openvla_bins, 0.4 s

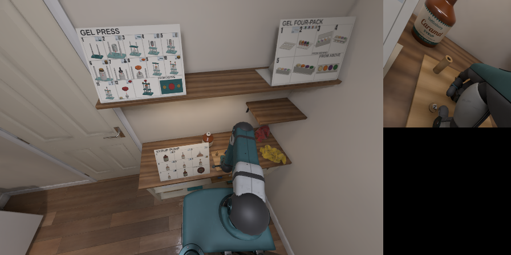R 254 313 1109, 0 63 78, 25 -76 61, 12, tips 17 28 107, 18 66 108, 6 43 74. Base. Camera 1912, 0 -63 -78

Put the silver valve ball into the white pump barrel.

129 132 134 128 128 128 30 128 128 128 128 128 128 128 128 128 128 128 128
